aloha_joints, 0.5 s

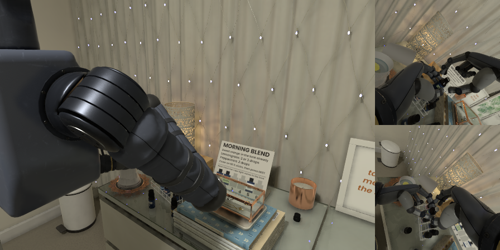R joints 41 12 -54 120 24 -96 32, 442 43 209, 5 0 -100, 81 59 4, 36, tips 15 21 124, 24 72 125, 6 72 125, -10 40 62, -22 39 56. L joints 54 48 -114 122 123 64 25, 439 49 176, 43 -90 -6, -90 -44 8, 19, tips 15 -30 124, 23 -64 125, 6 -64 125, -10 -42 56, -22 -42 51. Torso joints 750. Base. Camera -145 -527 545, 78 55 -28, 57 -82 -1
[0.939, 0.831, -1.983, 2.131, 2.138, 1.126, 0.438, 0.20, 0.015, -0.030, 0.124, 0.023, -0.064, 0.125, 0.006, -0.064, 0.125, -0.010, -0.042, 0.056, -0.022, -0.042, 0.051, 0.707, 0.213, -0.938, 2.102, 0.420, -1.667, 0.557, 0.38, 0.015, 0.021, 0.124, 0.024, 0.072, 0.125, 0.006, 0.072, 0.125, -0.010, 0.040, 0.062, -0.022, 0.039, 0.056, 0.750, 0.000, 0.000, 0.000]

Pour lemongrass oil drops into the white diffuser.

[0.941, 0.833, -1.982, 2.135, 2.141, 1.126, 0.435, 0.05, 0.017, -0.048, 0.118, 0.022, -0.055, 0.122, 0.006, -0.055, 0.122, -0.010, -0.041, 0.057, -0.021, -0.041, 0.052, 0.838, 0.231, -0.959, 2.124, 0.532, -1.716, 0.642, 0.38, 0.016, 0.021, 0.124, 0.024, 0.072, 0.125, 0.006, 0.073, 0.125, -0.010, 0.040, 0.065, -0.021, 0.039, 0.059, 0.749, 0.000, 0.000, 0.000]
